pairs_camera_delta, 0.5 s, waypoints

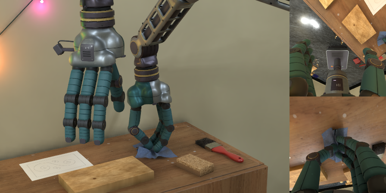R 28 161 1712, 9 95 30, 96 -16 24, 0, tips 0 -15 232, 37 7 233, 0 13 236, -37 2 233. L -108 52 1242, 3 96 28, 30 -28 91, 202, tips 0 120 232, 37 -117 234, 0 -117 234, -37 -117 234. Camera 677, -3 -96 -29

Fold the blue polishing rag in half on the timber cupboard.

R: position x=-1 y=+3 z=+1 rotation rx=+0.0 ry=+0.1 rz=-0.2 grip=+26 thumb thumb_x=+0 thumb_y=-15 thumb_z=+0 index index_x=+0 index_y=+20 index_z=+1 middle middle_x=+0 middle_y=+14 middle_z=-2 ring ring_x=+0 ring_y=+23 ring_z=+1 | L: position x=+0 y=+0 z=+0 rotation rx=+0.1 ry=+0.0 rz=+0.0
